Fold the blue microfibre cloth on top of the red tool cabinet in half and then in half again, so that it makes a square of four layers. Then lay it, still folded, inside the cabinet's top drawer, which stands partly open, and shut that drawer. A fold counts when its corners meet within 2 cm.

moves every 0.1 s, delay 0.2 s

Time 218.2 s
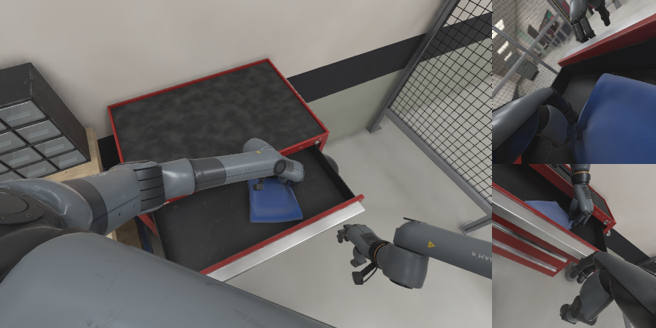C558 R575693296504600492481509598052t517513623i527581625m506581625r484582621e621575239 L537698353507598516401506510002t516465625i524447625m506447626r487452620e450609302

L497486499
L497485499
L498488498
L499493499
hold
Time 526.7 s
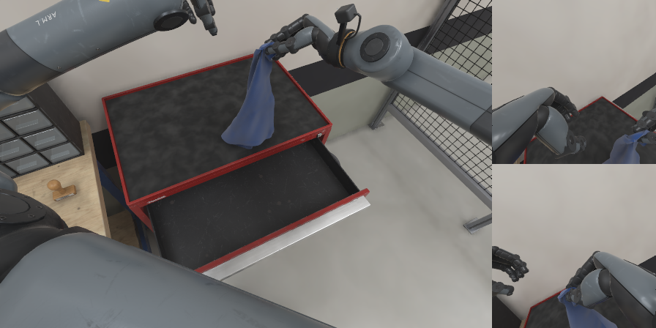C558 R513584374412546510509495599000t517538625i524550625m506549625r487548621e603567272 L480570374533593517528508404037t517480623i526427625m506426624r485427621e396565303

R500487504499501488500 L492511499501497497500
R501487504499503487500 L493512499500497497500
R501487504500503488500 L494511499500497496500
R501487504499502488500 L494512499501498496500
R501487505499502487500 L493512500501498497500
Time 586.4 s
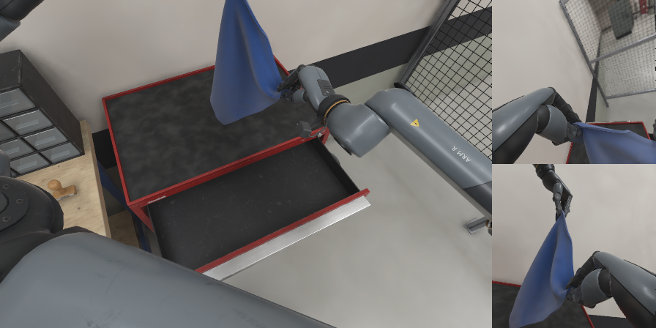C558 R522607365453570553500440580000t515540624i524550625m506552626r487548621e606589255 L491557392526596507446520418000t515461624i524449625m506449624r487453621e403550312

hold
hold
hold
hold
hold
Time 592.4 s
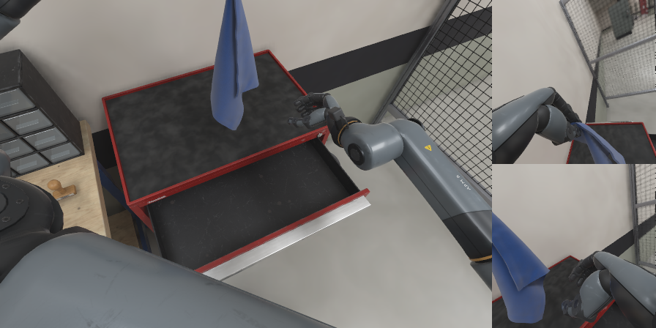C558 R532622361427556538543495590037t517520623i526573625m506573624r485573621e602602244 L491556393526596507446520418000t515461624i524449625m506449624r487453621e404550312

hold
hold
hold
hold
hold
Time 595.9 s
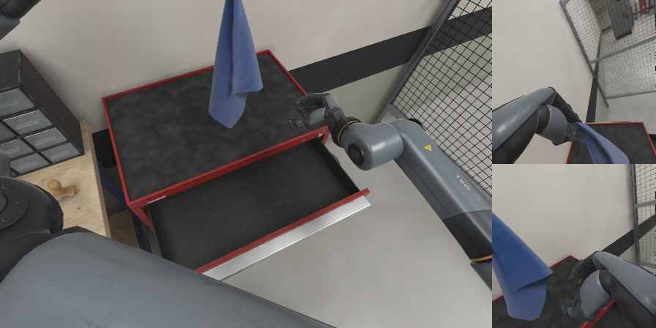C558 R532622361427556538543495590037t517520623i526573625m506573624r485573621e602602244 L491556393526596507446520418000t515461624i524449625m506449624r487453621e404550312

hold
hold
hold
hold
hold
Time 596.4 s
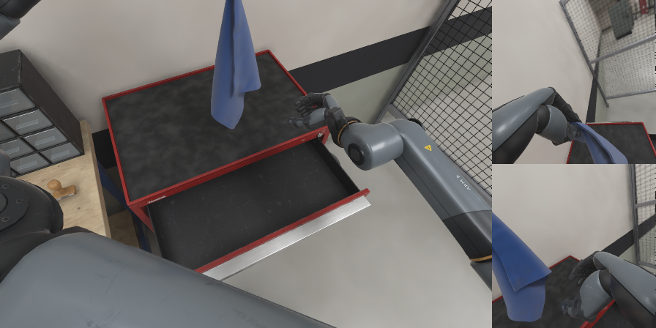C558 R532622361427556538543495590037t517520623i526573625m506573624r485573621e602602244 L491556393526596507446520418000t515461624i524449625m506449624r487453621e404550312

hold
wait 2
R501500500500502500500i500499500r500497500 L502499499500494498500
R501499500500503501500t500507499i500495499m500498500 L503499498501488496500
R500499499500503501500t500501500i500497500 L504500497501486496500
R500499499500503501500t500504500i500497500 L504499497501487496500
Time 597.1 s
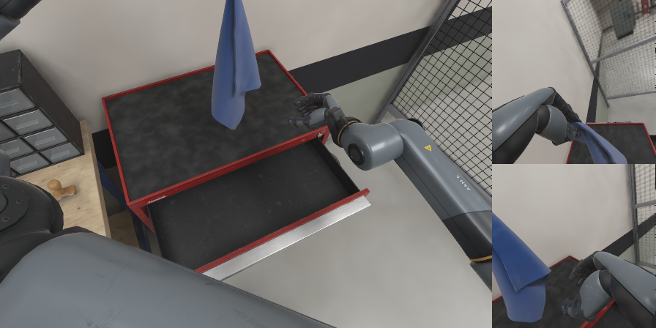C558 R532622361427556539544495590037t517520623i526573625m506573624r485573621e601602244 L491556393527596508449521416000t515461624i524449625m506449624r487453621e403550312

R501499500500503501500t501514497i499492498m500496499 L504499498500487496500
R501499500500503501500t500501500i500499500m500499500 L504500499500486496500
R500499500500503501500t500497501i500502501 L505500499501486496500
R500499500500503501500 L505500498501487496500
R500499500500503501500 L504499498501487496500m500511494
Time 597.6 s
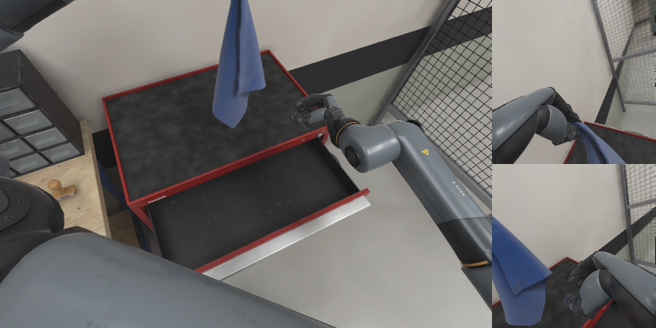C558 R532621362428555543549496587020t518531622i525565623m506569624r485570621e599605242 L493556392531594516474525407000t515461624i524449625m506449625r487453621e403551312

R500499500 L504499498501486496500
R501499500500503501500 L504499498500486496500e506500505
R501499500500503501500 L504500499500487496500
R501499500500503500500 L504499498501487496500
R500499500500503501500 L505500498501486496500
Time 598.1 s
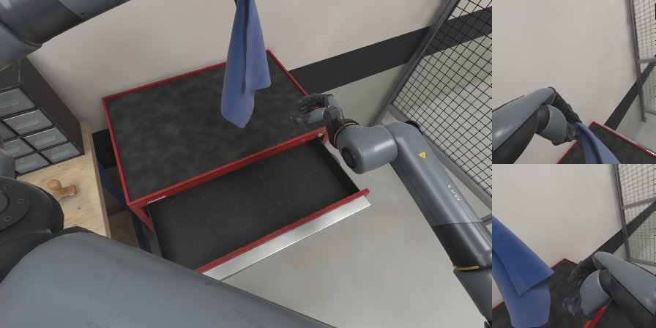C558 R532621362430553547554497584030t517524624i526569625m506570624r485570621e596608241 L495556392533591526501527404000t514460624i524449625m506449625r487453621e405553314

R500499500500503501500 L504500498500486496500
R501499500500503501500 L504499498500487496500
R501499500500503501500 L505499499501487496500
R500499500500503501500 L505500499501486496500
R500499500500503501500 L505500498500486496500
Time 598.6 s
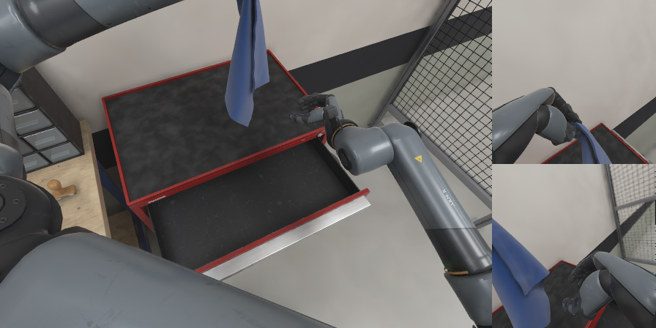C558 R533620362431552551559498581030t517524624i526569625m506570624r485570621e593610240 L498555391532588535528527408000t514460624i524449625m506448625r487453621e411555318

R500499500500503500500 L505500498500487496500
R500499500500503501500 L505499498501487496500
R500499500500503501500 L504500498501486496500
R500499500500503501500e484510494 L504499499500486496500
R500499500501502501500e472516490 L505499499500487497500
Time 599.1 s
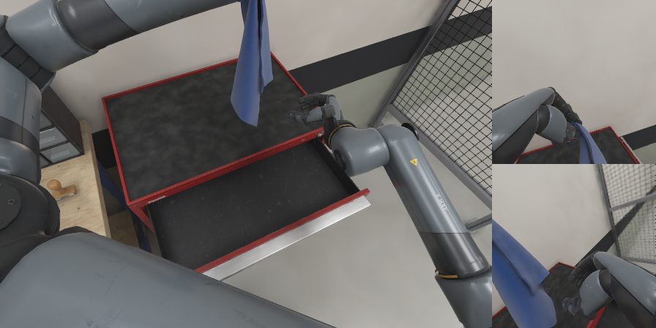C558 R533620362433551554563499578030t517524624i526569625m506570624r485570621e590613239 L500555391529585544552524418000t513460623i524449625m506448625r487453621e419558323

R499498500501502500500e457521487 L505500498500486497500
R500499500500502500500e448521487 L504500498501487496500
R501500499e463513491
L500499500500497499500
R500500500 L500499500500499500500
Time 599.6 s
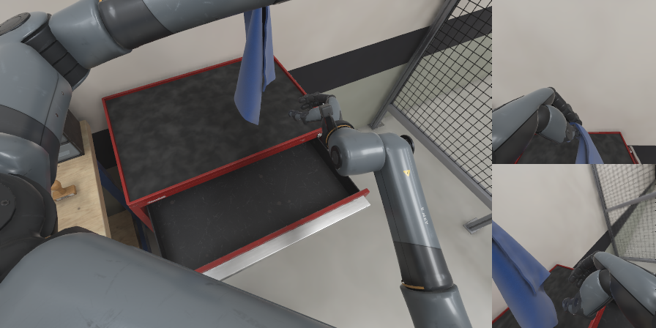C558 R533619363435550557566500575030t517524624i526569625m506570624r485570621e572621234 L502555391523583551573520434000t513460623i524449625m506448625r487453621e430559327

hold
hold
hold
hold
hold
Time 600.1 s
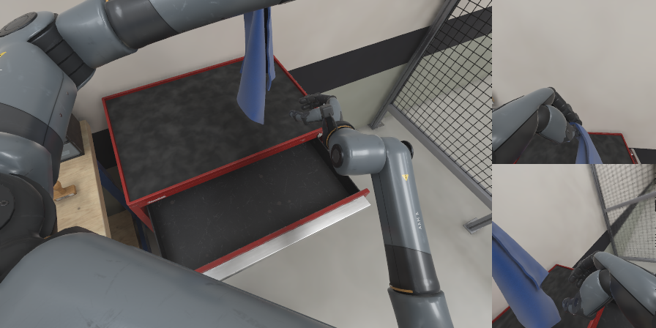C558 R533620362435550557566500575030t517524624i526569625m506570624r485570621e569622233 L502555391522583552574520436000t513460623i524449625m506447625r487453621e431559327

hold
hold
hold
hold
hold
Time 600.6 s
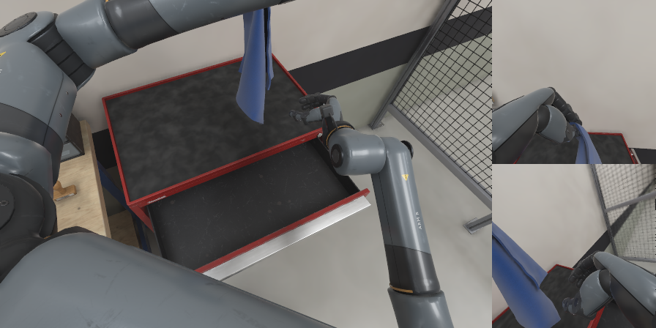C558 R533620362435550557566500575030t517524624i526569625m506570624r485570621e569622233 L502555391522583552574520436000t513460623i524449625m506447625r487453621e431559327

hold
hold
hold
hold
hold
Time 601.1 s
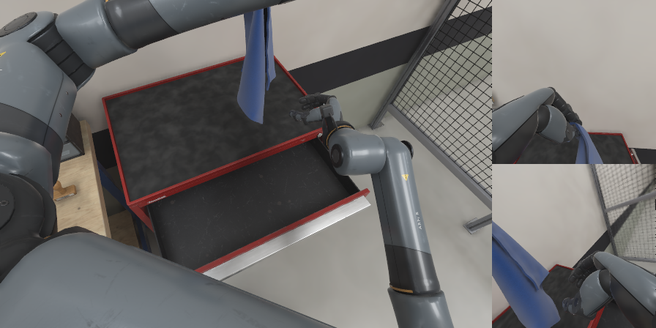C558 R533620362435550557566500575030t517524624i526569625m506570624r485570621e569622233 L502555391522583552574520436000t513460623i524449625m506447625r487453621e431559327

hold
hold
hold
hold
hold
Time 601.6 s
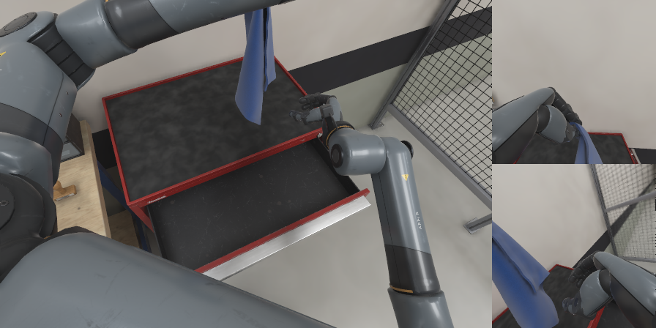C558 R533620362435550557566500575030t517524624i526569625m506570624r485570621e569622233 L502555391522583552574520436000t513460623i524449625m506447625r487453621e431559327

L501500501496503503500
L502499503493506506500
L503498503492507508500
L504499503492507508500e504489502
L504500503492508508500
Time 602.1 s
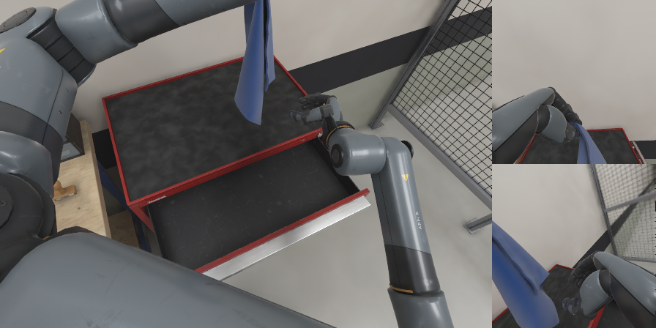C558 R533620362435550557566500575030t517524624i526569625m506570624r485570621e570622233 L503555391520587545569520431000t513460623i524449625m506448625r487453621e431558327

L503499503492508508500
L503499503492507507500
L503499503492507507500
L503499502492507508500
L503499502492507508500
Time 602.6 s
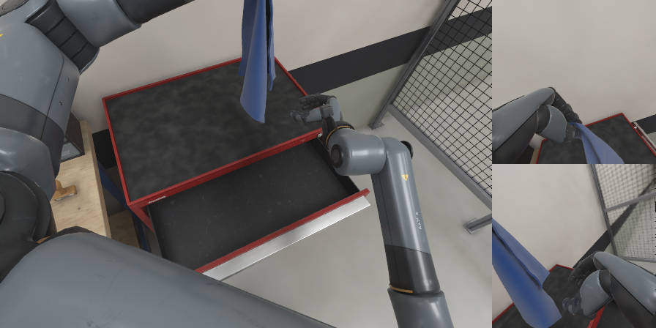C558 R533620362435550557566500575030t517524624i526569625m506570624r485570621e570622233 L504556393512595528556517419000t513460623i524449625m506448625r487453621e435553329

L504499503492508508500
L504500503492508508500
L503500503492507507500
L503499503492507507500
L504500503492507508500
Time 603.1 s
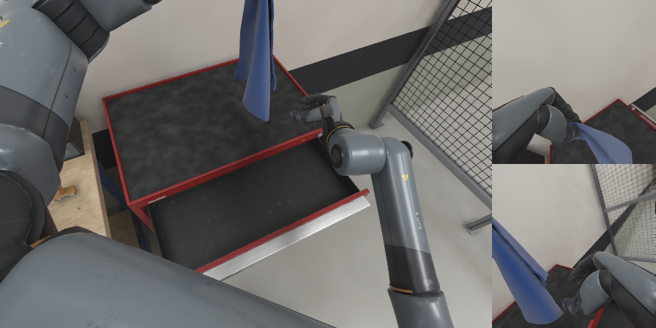C558 R533620362435550557566500575030t517524624i526569625m506570624r485570621e569622233 L506556394500599512542511410000t513460623i524449625m506448625r487453621e440548330

L504500503492508508500
L503500503492508508500
L504499502492507507500
L504500502492507507500
L503500503492507508500
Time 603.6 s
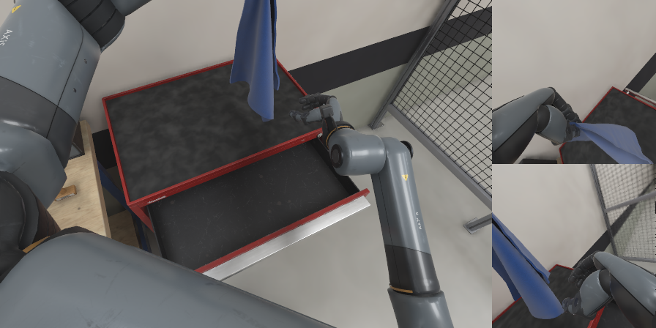C558 R533620362435550557566500575030t517524624i526569625m506570624r485570621e569622233 L507556395486599497527501404000t513460623i524449625m506448625r487453621e446544330

L503500503492507508500
L504500502493507507500
L503500501496505504500
hold
hold
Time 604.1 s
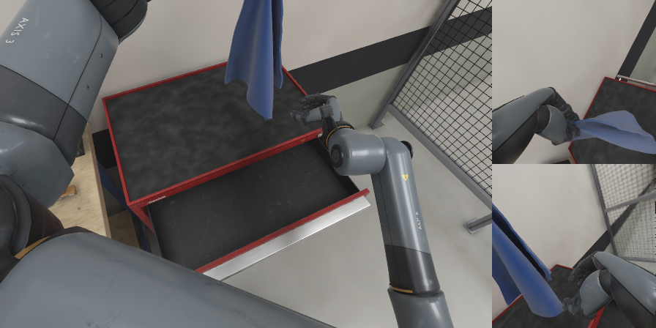C558 R533620362435550557566500575030t517524624i526569625m506570624r485570621e569622233 L509556396471595486515490402000t513460623i524449625m506448625r487453621e455540330

hold
hold
hold
hold
hold
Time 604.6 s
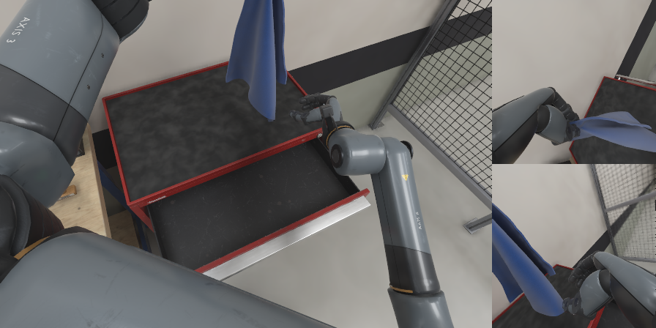C558 R533620362435550557566500575030t517524624i526569625m506570624r485570621e570622233 L509556396471595486515490402000t513460623i524449625m506448625r487453621e456540330

hold
hold
hold
hold
hold
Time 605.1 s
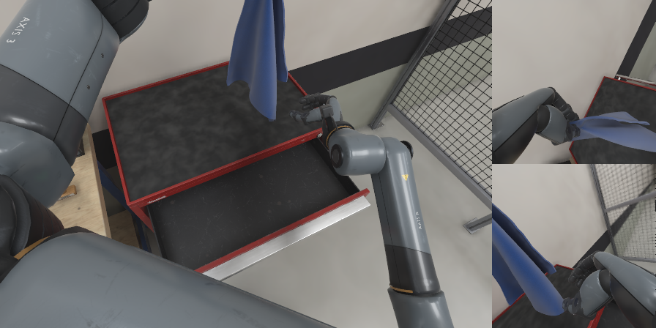C558 R533620362435550557566500575030t517524624i526569625m506570624r485570621e570622233 L509556396471595486515490402000t513460623i524449625m506448625r487453621e456540330

hold
hold
hold
hold
hold
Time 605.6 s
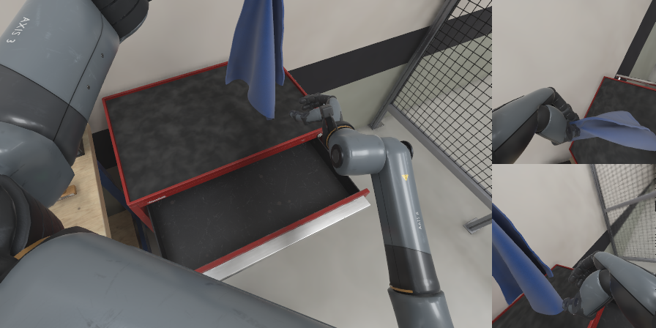C558 R533620362435550557566500575030t517524624i526569625m506570624r485570621e569622233 L509556396471595486515490402000t513460623i524449625m506448625r487453621e456540330

hold
hold
hold
hold
hold
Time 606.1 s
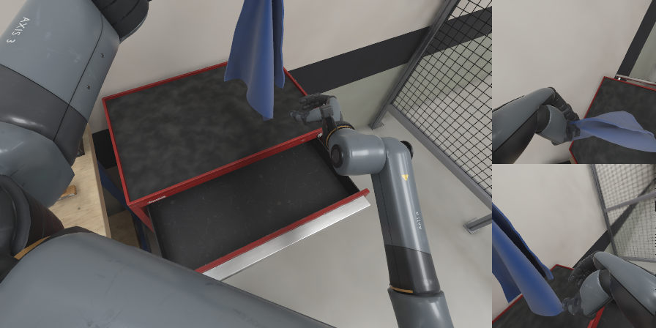C558 R533620362435550557566500575030t517524624i526569625m506570624r485570621e569622233 L509556396471595486515490402000t513460623i524449625m506448625r487453621e456540330

hold
hold
hold
hold
hold
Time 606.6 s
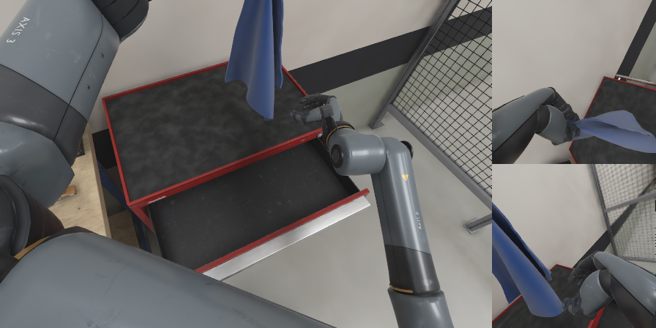C558 R533620362435550557566500575030t517524624i526569625m506570624r485570621e569622233 L509556396471595486515490402000t513460623i524449625m506448625r487453621e456540330

hold
hold
hold
hold
hold
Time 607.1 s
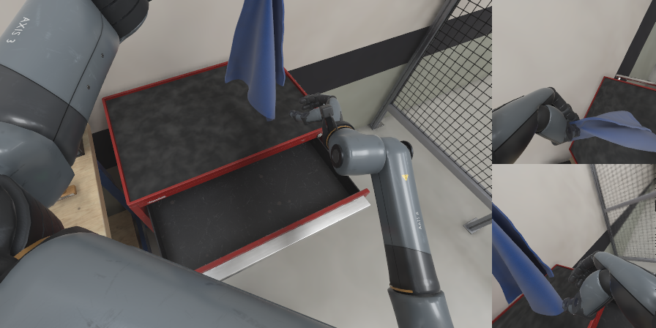C558 R533620362435550557566500575030t517524624i526569625m506570624r485570621e569622233 L509556396471595486515490402000t513460623i524449625m506448625r487453621e456540330

hold
hold
hold
hold
hold
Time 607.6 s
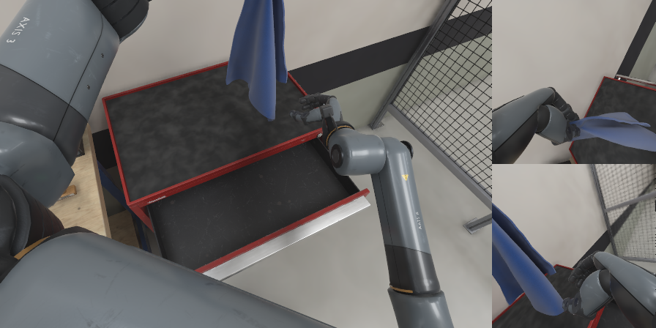C558 R533620362435550557566500575030t517524624i526569625m506570624r485570621e569622233 L509556396471595486515490402000t513460623i524449625m506448625r487453621e456540330

hold
hold
hold
hold
hold
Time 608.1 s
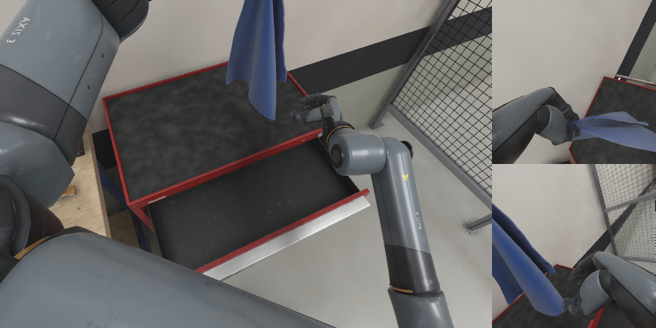C558 R533620362435550557566500575030t517524624i526569625m506570624r485570621e569622233 L509556396471595486515490402000t513460623i524449625m506448625r487453621e456540330

hold
hold
hold
hold
hold
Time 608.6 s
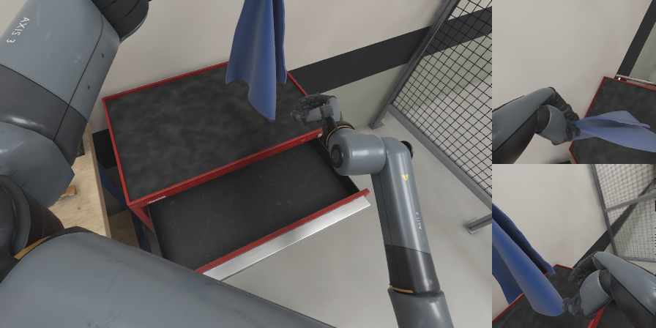C558 R533620362435550557566500575030t517524624i526569625m506570624r485570621e569622233 L509556396471595486515490402000t513460623i524449625m506448625r487453621e456540330

hold
hold
hold
hold
hold
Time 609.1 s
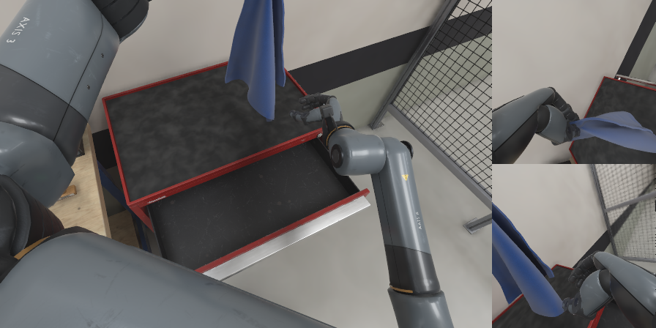C558 R533620362435550557566500575030t517524624i526569625m506570624r485570621e569622233 L509556396471595486515490402000t513460623i524449625m506448625r487453621e456540330

hold
hold
hold
hold
hold
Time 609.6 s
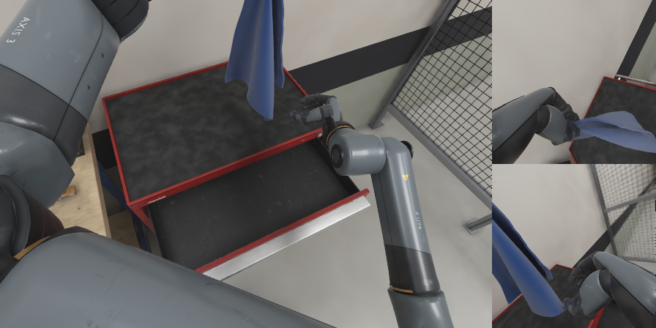C558 R533620362435550557566500575030t517524624i526569625m506570624r485570621e569622233 L509556396471595486515490402000t513460623i524449625m506448625r487453621e456540330

hold
hold
hold
hold
hold
hold
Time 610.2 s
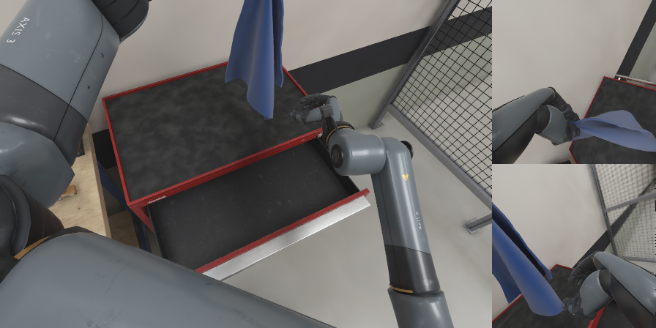C558 R533620362435550557566500575030t517524624i526569625m506570624r485570621e569622233 L509556396471595486515490402000t513460623i524449625m506448625r487453621e456540330

hold
hold
hold
hold
hold
